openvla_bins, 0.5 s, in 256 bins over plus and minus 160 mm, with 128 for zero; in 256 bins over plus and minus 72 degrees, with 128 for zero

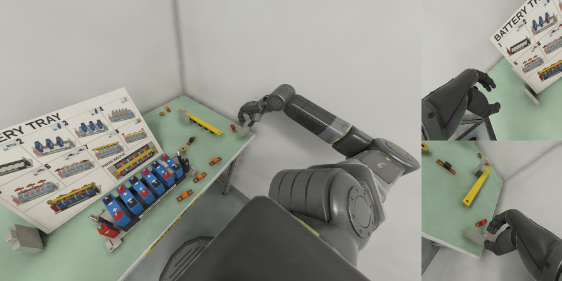R 173 -86 683, 10 55 83, -70 -55 45, 22, tips 15 29 125, 23 65 125, 6 66 125, -10 40 66, -22 39 60. L -555 185 224, -4 67 74, 67 57 -48, 36, tips 15 -21 124, 24 -72 125, 6 -72 126, -10 -40 66, -21 -39 59. Base. Head -42 45. Camera 531, 4 -67 -74

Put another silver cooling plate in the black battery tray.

128 128 128 128 128 128 0 128 133 128 128 122 128 128 122 128 128 128 128 128 128 128 128 128 128 128 128 128 95 128 128 128 128 128 128 128 128 128 128 128 128 128 128 128 128 128 128 128 128
